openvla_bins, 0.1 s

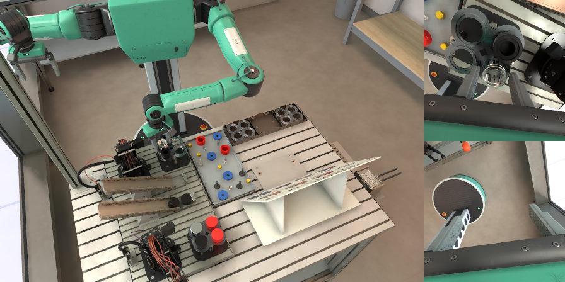R -633 -246 1173, 1 61 79, -98 17 -13, 110. L -201 7 1281, 2 62 79, -82 46 -33, 49. Base. Camera 1926, -1 -62 -78

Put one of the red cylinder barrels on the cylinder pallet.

128 128 128 128 128 128 255 130 124 124 128 128 129 124 128 128 128
